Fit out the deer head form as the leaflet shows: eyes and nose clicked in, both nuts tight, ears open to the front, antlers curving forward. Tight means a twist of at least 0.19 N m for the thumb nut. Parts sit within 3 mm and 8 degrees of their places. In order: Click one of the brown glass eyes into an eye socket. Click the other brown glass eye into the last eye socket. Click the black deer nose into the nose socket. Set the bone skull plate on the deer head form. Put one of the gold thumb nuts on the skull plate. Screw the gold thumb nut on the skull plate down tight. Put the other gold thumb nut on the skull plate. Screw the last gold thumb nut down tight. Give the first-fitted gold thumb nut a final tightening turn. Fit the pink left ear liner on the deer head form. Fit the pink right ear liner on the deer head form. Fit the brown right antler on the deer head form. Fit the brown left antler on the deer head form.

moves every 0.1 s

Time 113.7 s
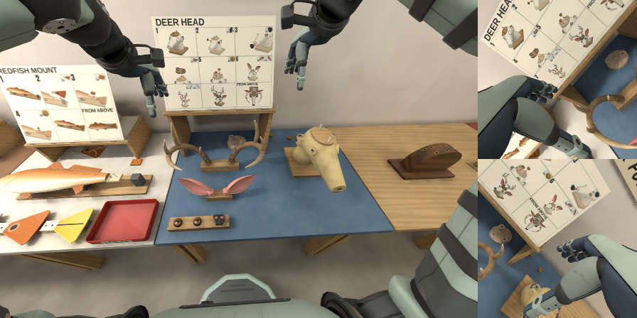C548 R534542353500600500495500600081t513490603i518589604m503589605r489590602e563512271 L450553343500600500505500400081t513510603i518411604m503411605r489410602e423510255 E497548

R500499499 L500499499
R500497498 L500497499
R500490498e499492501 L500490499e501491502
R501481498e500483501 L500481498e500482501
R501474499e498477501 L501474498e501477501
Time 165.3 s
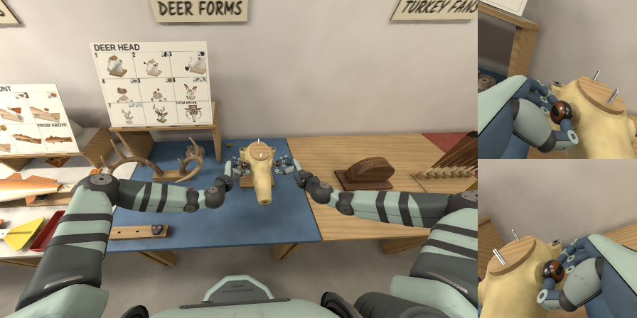C548 R538628355415534541543498590016t514519590i515558591m505538554r492536548e613575278 L506628353583534545546504411016t514481591i514442591m505462554r491464548e415587298 E497548

R497500499 L501500500
R497500499 L501500500
R497500500 L501500500
R497500500 L501500500
R497500500 L502500500
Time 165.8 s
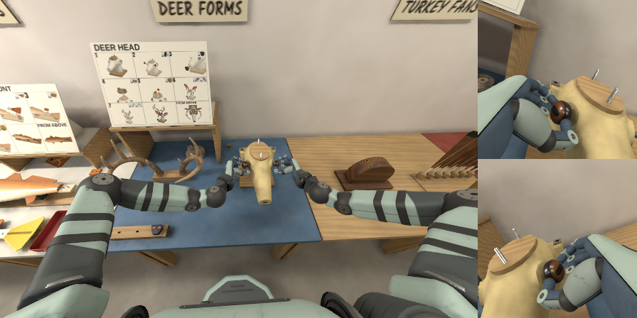C548 R538629355415534541543498590016t514520590i514558591m505538554r492536548e613576279 L507628354583534545546504411016t514481591i514442591m505462554r491464548e416588299 E497548

R497500500 L501500500
R497500499 L501500500
R497500499
L500500499
L500500499
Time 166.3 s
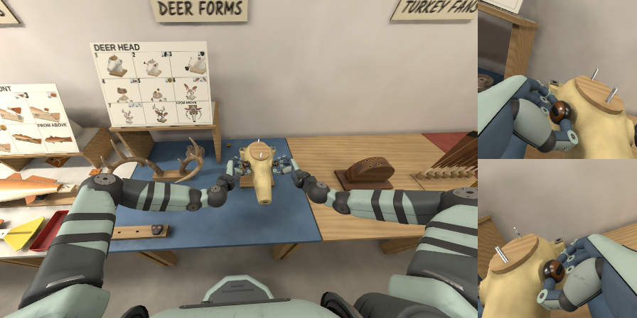C548 R537629355415534541543498590016t514520590i514558591m505538554r492536548e612576280 L508629354583534545546504411016t514481591i514442591m505462554r491464548e417588299 E497548

hold
hold
hold
Rt500505499i501491496 Lt500494498i501507498
R499500499t501509498i502488495 L500499499t500489496i502511496
R498500499t501510497i502487494 L500500500t500488495i502512495
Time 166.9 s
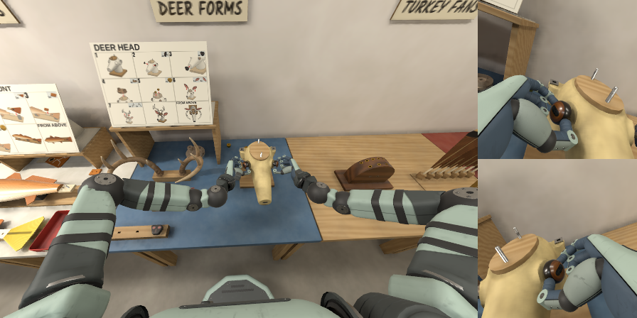C548 R537629355415534541543498590016t514520591i514558591m505538554r492536548e612576280 L508629354583534545546504411016t514481591i514442591m505462554r491464548e417588299 E497548

R497500499t501512497i502486494m500500499r500501499 L501500500t501487496i502513495m500500499r500500499
R497499499
R496500499 L500500499
R496500500t501512496 L501500499
R496500500 L501500500
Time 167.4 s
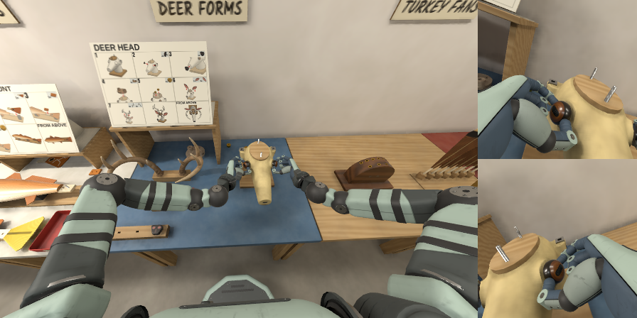C548 R536629356415534541543498590016t514520591i514558591m505538553r492537547e611576281 L509629355583534545546504411015t514480591i514442592m505462553r492464547e418588299 E497548

R496500499 L501500500
R496500499 L502501500
hold
R496500499 L501501500
hold
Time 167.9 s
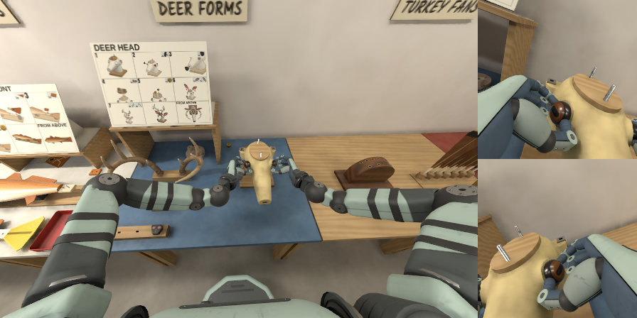C548 R535630356415534541543498590015t514520590i514558591m505538553r492537547e610576282 L509630355583534545546504411015t514481591i514442591m505462553r492464547e419589300 E497548

R496500499
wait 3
R497500499t501508498i502488495m500500499 Lt502489496i502510496
Rt501506499i502490496 L500500499t501491497i501508497
R498499498t501505499i502491496 L499500499t501493498i501507498
R499499498t500504500i501492497 L498499499t501494498i501506498
R500499498i501493497 L497499498
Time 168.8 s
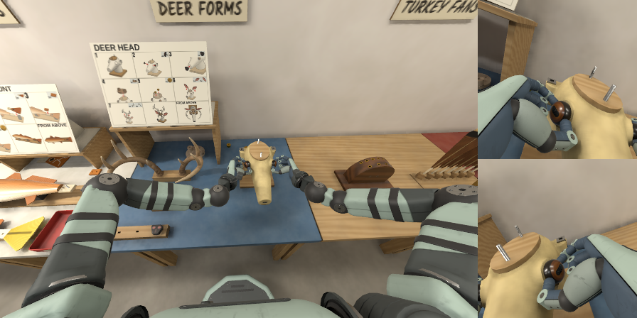C548 R535630356415534541542498590016t514520591i514558591m505538552r492537547e610576282 L509630355583534545546504411016t514481591i514442591m505462553r492464547e418589300 E497548

R500498497t500503499 L496499498t501495498i501505498
R501498497500500500500t500503499m500500501 L495498498
R501498497i501494498r500499500 L495498498
R501498497r500499501 L495498498t500496498i500504499m500500501r500500501
R501498497m500500501
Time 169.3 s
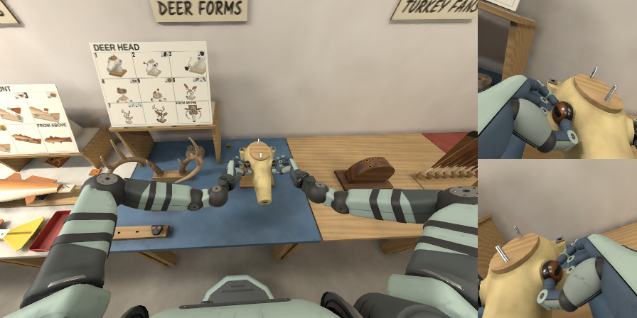C549 R536629356415534540542498591016t514519591i514558591m505538553r492536547e611576281 L509629354583534544546504411016t514481591i514442591m505462553r492464547e417588299 E497548

Rt500502499m500500501 L497499499
Rm500500502r500500501 Lm500500501r500500501
Ri501495498
hold
Ri500496499 Lt500497499i500503499
Rt500501500i500499500 L497499498t500499500i500501500
R500498498t500499500i500501500m500500499 Lt500501500i500499500
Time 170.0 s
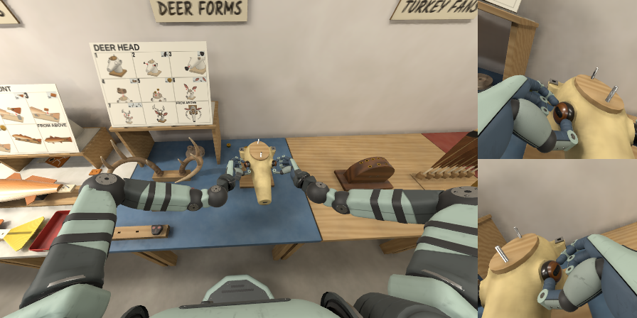C548 R536629355415534540542498591015t514520591i514558592m505538555r492536549e611576281 L508629354583534545546504411016t514481591i514443592m505462555r491464549e417588299 E497548

hold
Rt500498500i500501500 Lt500501500i500498500
Rt500498500i500501500 Lt500502500i500498500
Rt500496500i500503500 Lt499504500i499495500m500501503r500501503
Rt499494500i499507500m500499503r500499502 Lt498507500i499492500m500500505r500501504
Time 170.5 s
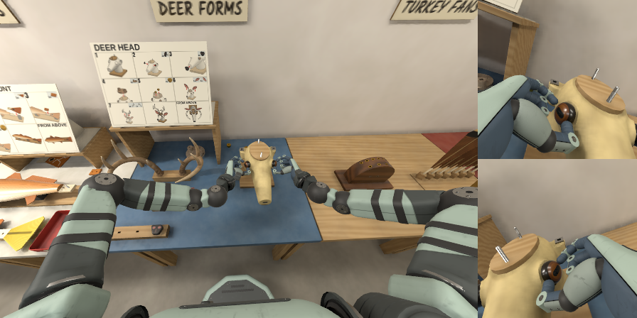C548 R537629355415534540542498591020t514516591i514561592m505538554r492536549e612576280 L508629355583534545546504411021t514484591i514439592m505463556r492465550e417588299 E497548

Rm500500505r500499504 Lt499505499m500501506r500501504
Rm500500505r500499504 L499499498r500501504
Rm500500505r500499504 L500499498m500500503
hold
Rr500500502 Lr500500501
hold
